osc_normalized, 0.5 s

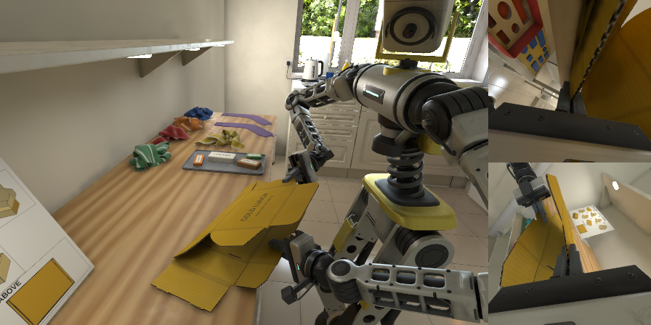R 301 -26 92, 63 77 -10, 39 -21 90, 3. L 354 165 14, 53 -80 -27, 28 -14 95, 3. Base. Camera 448 740 487, -2 -92 -40, -100 1 2

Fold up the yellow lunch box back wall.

[0.000, 0.000, 0.000, 0.000, 0.000, 0.000, 1.00, 0.000, 0.000, 0.000, 0.000, 0.000, 0.000, 1.00, 0.000, 0.000, 0.000]
